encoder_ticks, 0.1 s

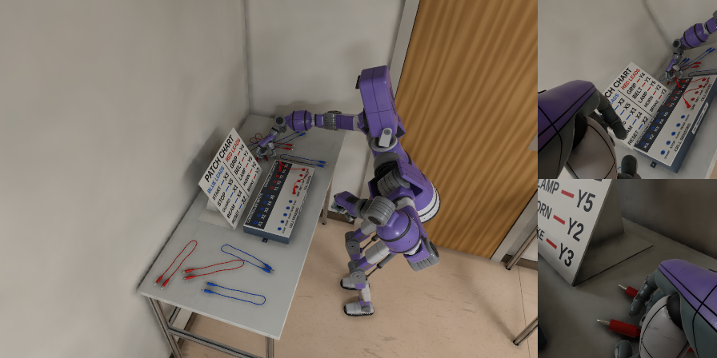R joints 71 49 -44 49 107 -58 -30, 584 -358 4, -11 46 -88, 97 23 0, 19, tips 16 22 107, 17 69 108, 6 43 75, -10 40 66. L joints 149 103 -73 106 134 -97 -27, 285 381 419, 16 -21 -96, -59 76 -27, 11, tips 17 -28 107, 17 -66 108, 7 -44 74, -10 -40 66. Torso joints 445. Base. Camera 499 1285 1466, 3 -71 -70, -100 -4 -1
2855,2607,1542,2601,3264,1389,1709,19,16,22,107,17,69,108,6,43,75,-10,40,66,3738,3215,1221,3257,3569,948,1738,11,17,-28,107,17,-66,108,7,-44,74,-10,-40,66,445,0,0,2048

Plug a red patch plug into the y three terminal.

2854,2600,1544,2590,3264,1391,1700,12,17,27,106,18,64,107,6,43,74,-10,40,65,3738,3215,1221,3257,3569,948,1738,11,16,-29,107,17,-65,108,7,-44,74,-10,-41,65,445,0,0,2048
